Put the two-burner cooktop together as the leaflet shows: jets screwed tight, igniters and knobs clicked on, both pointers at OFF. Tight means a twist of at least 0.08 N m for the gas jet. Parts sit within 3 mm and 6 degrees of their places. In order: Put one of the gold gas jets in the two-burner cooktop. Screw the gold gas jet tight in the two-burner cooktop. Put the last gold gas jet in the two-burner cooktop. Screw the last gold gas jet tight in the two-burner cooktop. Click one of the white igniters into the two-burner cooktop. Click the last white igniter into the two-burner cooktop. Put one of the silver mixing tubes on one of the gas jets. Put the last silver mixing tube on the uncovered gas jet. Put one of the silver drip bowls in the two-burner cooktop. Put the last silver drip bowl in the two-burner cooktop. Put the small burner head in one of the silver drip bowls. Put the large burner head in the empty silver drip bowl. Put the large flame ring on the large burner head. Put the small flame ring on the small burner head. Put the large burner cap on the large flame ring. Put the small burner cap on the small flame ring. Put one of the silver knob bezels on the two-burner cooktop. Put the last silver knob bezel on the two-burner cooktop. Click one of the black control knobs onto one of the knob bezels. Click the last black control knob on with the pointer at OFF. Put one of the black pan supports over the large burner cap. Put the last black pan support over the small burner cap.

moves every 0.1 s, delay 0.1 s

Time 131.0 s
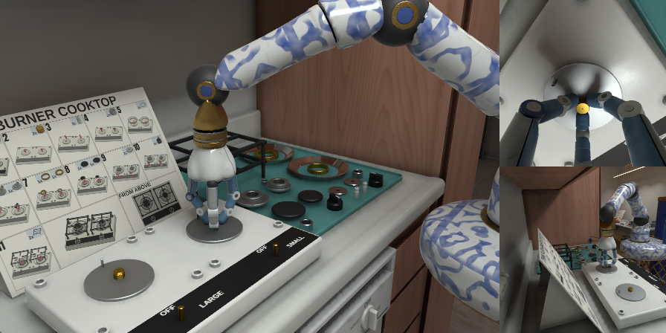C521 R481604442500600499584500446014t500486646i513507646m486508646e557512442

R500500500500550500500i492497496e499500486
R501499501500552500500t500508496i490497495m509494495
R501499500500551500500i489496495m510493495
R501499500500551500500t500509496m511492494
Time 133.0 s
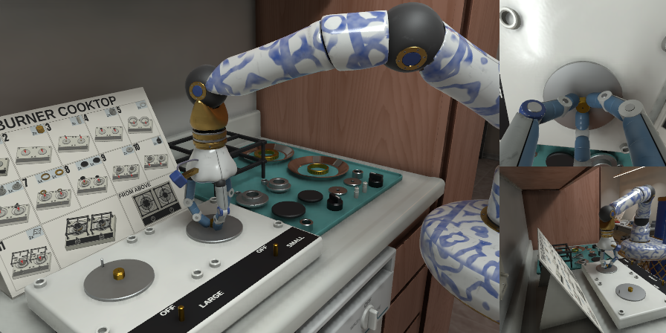C521 R481604443501600500472500596012t500486646i513506646m487507646e555519418

R501499501501551500500i488498494m510493494
R501499501500552500500
R501499501500551500500e499508490
R501499501500550500500
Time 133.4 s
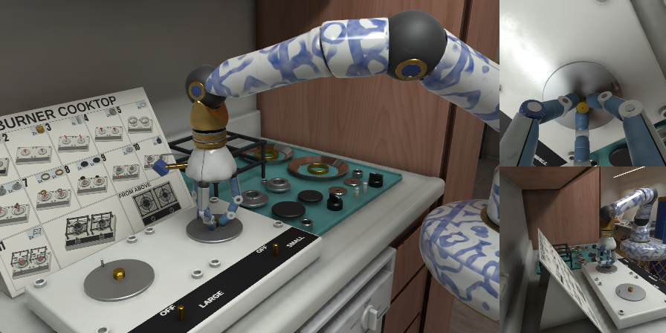C521 R481604443501600500547500588012t500486646i512507646m487507646e555522415

R501499501500541500500
R501499501500530500500t500507497i492497496m508495496
R501499501501516500500t500502499i497499499m503498499
R501499501501507500500t500499500i501500500m499500500
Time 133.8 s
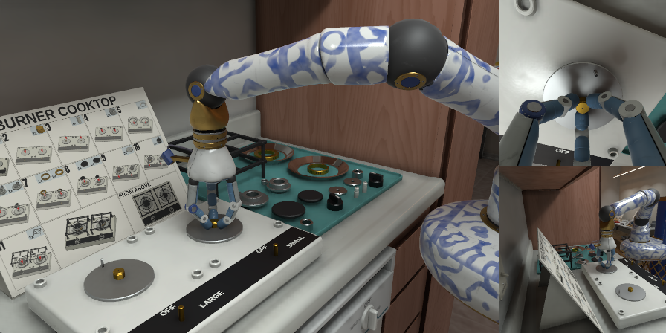C521 R481604443501600500582500558013t500486647i512507646m486507647e555523413

R501499501500503500500t500499500i501501500m499501500
R501500500500498500500t500499500i502502500m499501500
R500500500500479500500t500498500i502502500m498501500
R500499500500459500500t500495499i504503500m496502499e500496505
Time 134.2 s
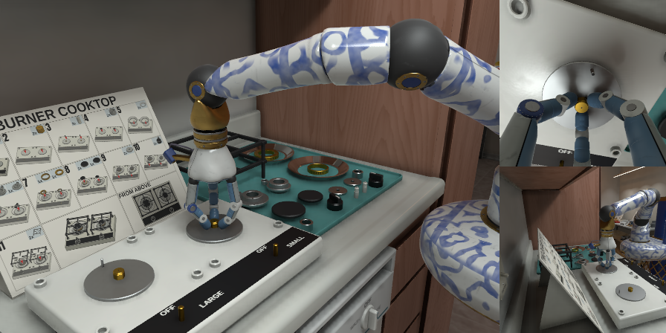C521 R481604443501600500575499566018t500483647i514508646m484508647e555523413

R500499501500450500500t500494499i504502500m497502499
R500500500500448500500t500497500m498502500
R500500500500448500500
R500499500500449500500
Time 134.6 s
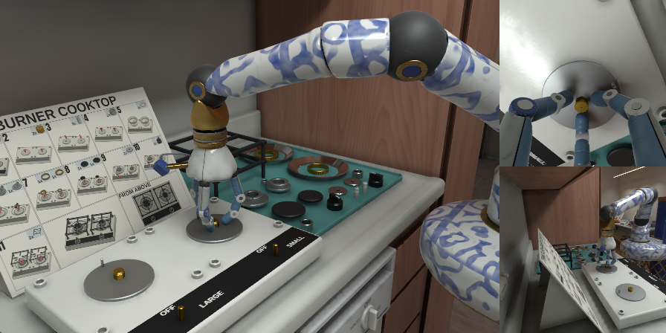C521 R481604443501600501499499600026t500478647i518510646m481510646e555520417

R500499499500448500500e501495508
R500499500500449500500
R500500500500449500500
R500500500500448500500
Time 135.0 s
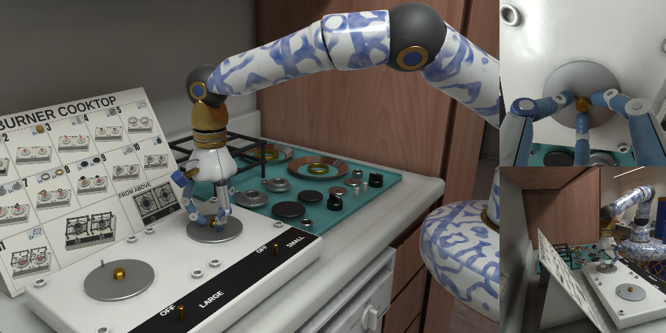C521 R480604443500600501436499577026t500479647i518510646m481510646e556517421

R501500500500449500500
R501499500500449499500e500496508
R500499500500448499500
R500500500500449500500
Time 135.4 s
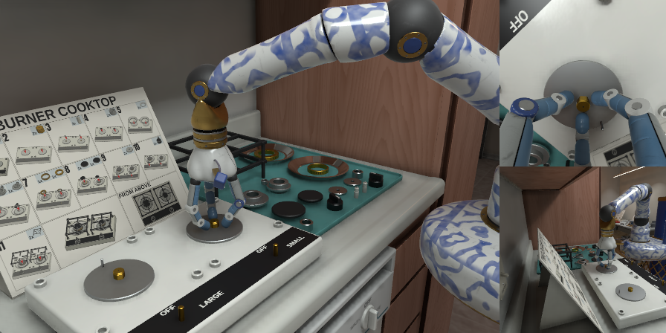C521 R480604443500600501400500509026t500479647i518510646m481510646e556515425

R500500500500449500500
R500499500500449500500
R500499501500448500500e501497509
R500500500500448500500
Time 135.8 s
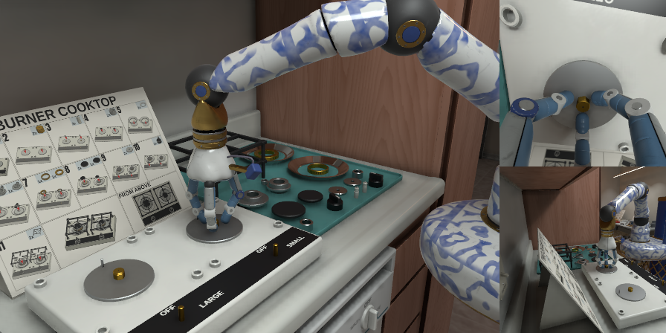C521 R480603442499600501422500437026t500479647i518510646m481510646e557513429

R500500500500448500500
R500499500500449500500
R501499500500448500500
R501500500500448500500e500499509
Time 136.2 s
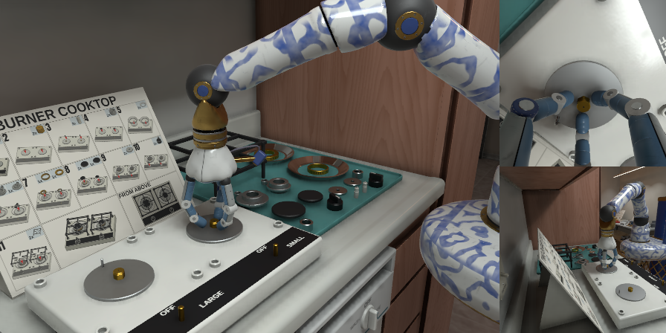C521 R480603442499600500489500401026t500479647i518510646m481510646e557512435

R500500500500448500500
R500500500500449500500
R501500501500449500500
R501500501500450500500t500503500i499499501m502499500
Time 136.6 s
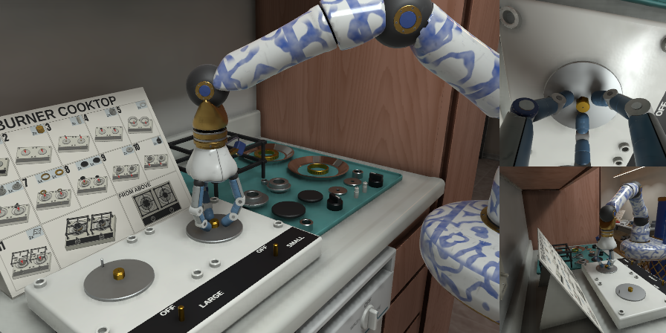C521 R481604442500600499562500422026t500479647i518510646m481510646e557512439

R500500500500459500500t500505500i497498501m504498500
R500500500500471500500t500506500i496498500m504498500
R500500500500484500500t500505500i495497500m504498500
Rt500505500i495497500m504498500
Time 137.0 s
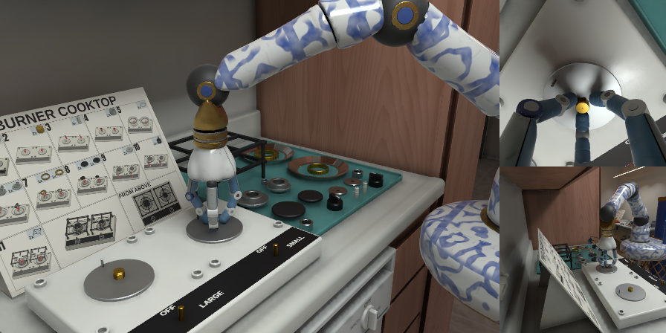C521 R481604442500600499591500458017t500484647i515508647m485508647e557512443

Rt500501500i495498500m501500500
Rt500502499i498499499m501499499
R501500500500504500500t500506497i494497496m507496496
R500500500500523500500t500511495i489493493m513493493e500499491
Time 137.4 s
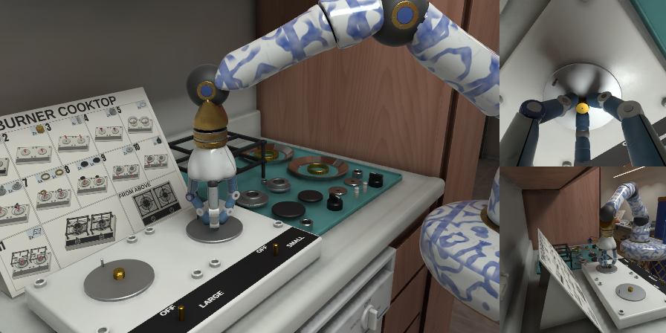C521 R481604442500600499590500456014t500485647i512507647m485508647e558512443

R500500499500544500500t500512494i487492492m515492492
R500499499500553500500t500512494i486493492m515490492
R500499500500554500500t500513493i483493491m515488491
R500499500500554500500t500514492i481492489m516487489
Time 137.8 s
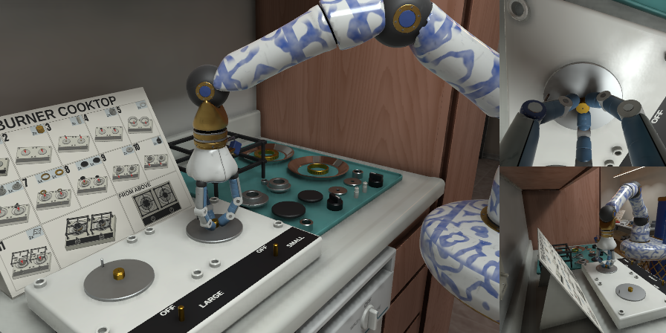C521 R481604442499600499537499407012t500487646i512505646m488509646e557512437

R500499500500554500500t500515492m517486488
R500499500500556500500i481492488e499503485
R500499500500555500500m516486489
R499499500500554500500
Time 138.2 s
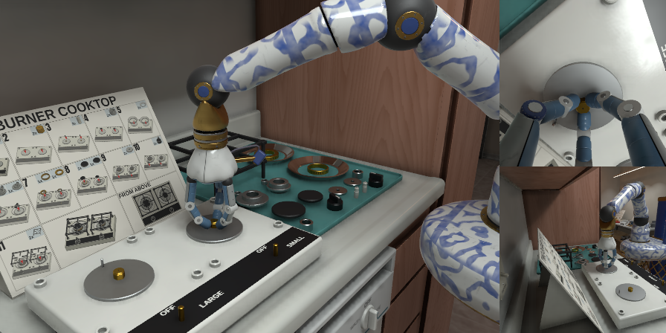C521 R480604442499600500457499410011t500487646i512505646m488509646e557513432

R499499501500555500500
R500499501500555500500
R500499501500555500500i480493489m515485489
R500499502500554500500e498505487
